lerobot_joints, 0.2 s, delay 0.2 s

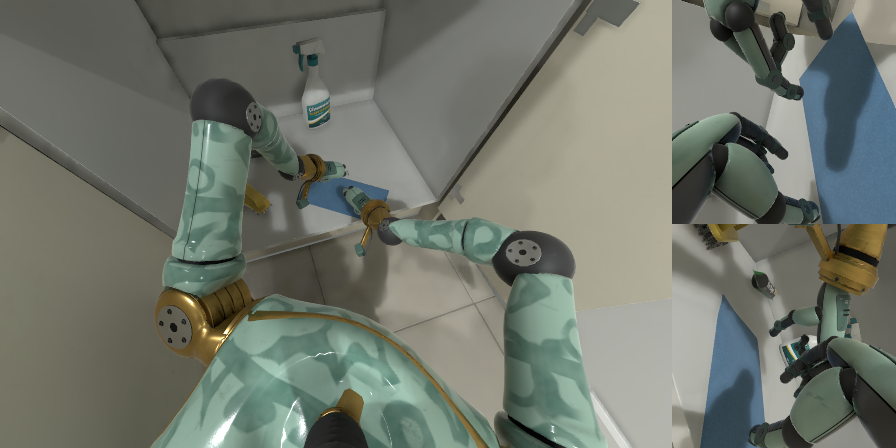R joints 103 -10 47 86 3 32 -76, 442 147 66, 49 17 -86, 33 87 37, 31, tips 13 9 104, 13 70 105, 5 37 63. L joints 128 16 -7 105 -46 30 -24, 485 240 68, 40 29 -87, -68 73 -7, 32, tips 12 -9 105, 13 -70 105, 5 -37 62. Torso joints 22. Camera 111 32 576, 42 22 -88, 47 -89 0
{"right_j1.pos": 102.6, "right_j2.pos": -9.7, "right_j3.pos": 46.7, "right_j4.pos": 86.3, "right_j5.pos": 2.9, "right_j6.pos": 32.0, "right_j7.pos": -76.5, "right_grip.pos": 39, "right_thumb_x.pos": 12.5, "right_thumb_y.pos": 9.0, "right_thumb_z.pos": 104.5, "right_index_x.pos": 12.7, "right_index_y.pos": 69.7, "right_index_z.pos": 104.9, "right_middle_x.pos": 5.1, "right_middle_y.pos": 36.5, "right_middle_z.pos": 62.7, "left_j1.pos": 128.3, "left_j2.pos": 15.6, "left_j3.pos": -7.1, "left_j4.pos": 105.2, "left_j5.pos": -46.1, "left_j6.pos": 30.1, "left_j7.pos": -24.1, "left_grip.pos": 39, "left_thumb_x.pos": 12.4, "left_thumb_y.pos": -8.8, "left_thumb_z.pos": 104.7, "left_index_x.pos": 12.7, "left_index_y.pos": -69.5, "left_index_z.pos": 105.1, "left_middle_x.pos": 5.2, "left_middle_y.pos": -36.6, "left_middle_z.pos": 62.3, "t1.pos": 22.4}

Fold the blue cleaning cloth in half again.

{"right_j1.pos": 105.3, "right_j2.pos": -19.2, "right_j3.pos": 41.8, "right_j4.pos": 77.6, "right_j5.pos": 4.2, "right_j6.pos": 22.7, "right_j7.pos": -83.8, "right_grip.pos": 39, "right_thumb_x.pos": 12.7, "right_thumb_y.pos": 8.7, "right_thumb_z.pos": 103.9, "right_index_x.pos": 13.0, "right_index_y.pos": 69.2, "right_index_z.pos": 105.0, "right_middle_x.pos": 5.1, "right_middle_y.pos": 36.5, "right_middle_z.pos": 62.8, "left_j1.pos": 123.6, "left_j2.pos": 23.7, "left_j3.pos": 1.3, "left_j4.pos": 90.5, "left_j5.pos": -92.4, "left_j6.pos": 23.0, "left_j7.pos": 3.2, "left_grip.pos": 39, "left_thumb_x.pos": 12.4, "left_thumb_y.pos": -8.7, "left_thumb_z.pos": 104.4, "left_index_x.pos": 13.3, "left_index_y.pos": -69.8, "left_index_z.pos": 105.4, "left_middle_x.pos": 5.2, "left_middle_y.pos": -36.4, "left_middle_z.pos": 62.0, "t1.pos": 22.0}
